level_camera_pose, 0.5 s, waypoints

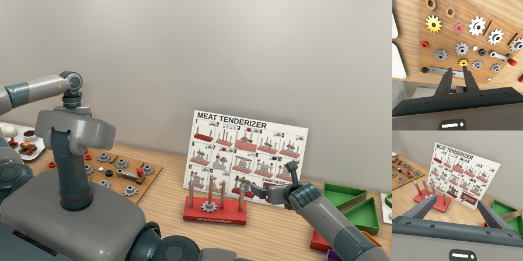R 269 941 1075, -14 54 83, 99 0 17, 128. L -425 1039 1371, 4 94 -34, 99 0 11, 32. Base. Camera 1169, 1 57 82, 100 -2 0
R567735519486554583599500517128 L394760593504594466599500511032 B500500500

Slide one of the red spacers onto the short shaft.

L364772604505594466599500515032
